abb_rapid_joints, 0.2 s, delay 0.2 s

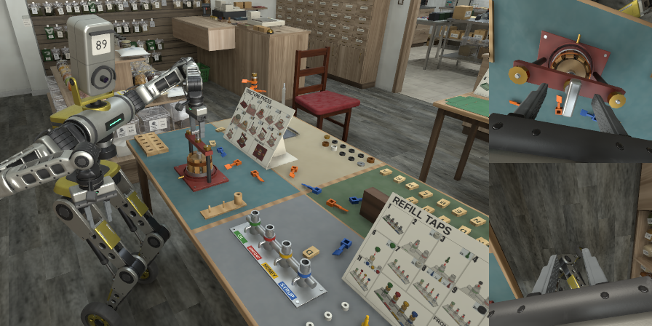R joints 127 90 -109 115 -82 107 -116, 326 -419 182, 0 0 -100, -62 -79 0, 38. L joints 124 48 -106 115 -66 90 114, 374 181 214, 0 1 -100, -77 64 0, 73. Torso joints 346. Base. Camera 960 -1083 817, -25 84 -48, 96 29 0
T_ROB_R: MoveAbsJ [127.2,89.9,-108.9,114.5,-82.3,106.6,-116.1], vmax, fine, tool0;
T_ROB_R: g_MoveTo 38.4;
T_ROB_L: MoveAbsJ [124.1,47.8,-106.0,114.6,-65.6,90.2,113.7], vmax, fine, tool0;
T_ROB_L: g_MoveTo 72.8;
Set_torso [345.8];
Set_base [0.0,0.0,0.0];

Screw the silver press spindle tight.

T_ROB_L: MoveAbsJ [124.0,48.0,-106.0,114.8,-65.7,89.9,113.7], vmax, fine, tool0;
T_ROB_L: g_MoveTo 62.8;
